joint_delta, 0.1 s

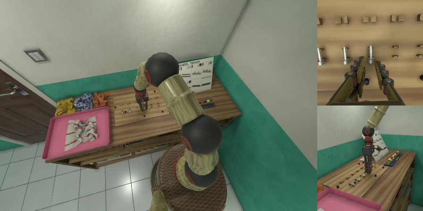R joints -17 24 38 87 0 32 17, 570 166 51, 0 0 -100, 0 -100 0, 23. Torso joints 255. Base. Camera 45 177 931, 50 -13 -85, -25 -97 0

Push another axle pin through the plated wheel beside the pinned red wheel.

R501508506498503485496500
